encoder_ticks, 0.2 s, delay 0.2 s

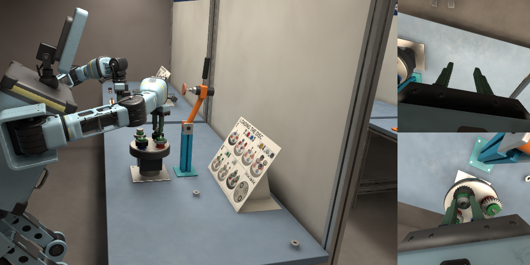R joints 127 -3 -85 57 -85 98 35, 568 51 210, 1 1 -100, 44 -90 -1, 29. L joints 132 63 -82 112 -76 106 -137, 445 327 254, 0 -1 -100, 13 99 -1, 48. Torso joints 390. Base. Camera 118 -1413 719, 39 86 -32, 92 -39 6
3489,2008,1079,2695,1078,3159,2447,29,3550,2769,1119,3319,1183,3257,494,48,390,0,0,2048

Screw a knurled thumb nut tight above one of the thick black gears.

3490,2008,1078,2696,1078,3158,2494,0,3550,2769,1119,3319,1183,3257,494,48,390,0,0,2048
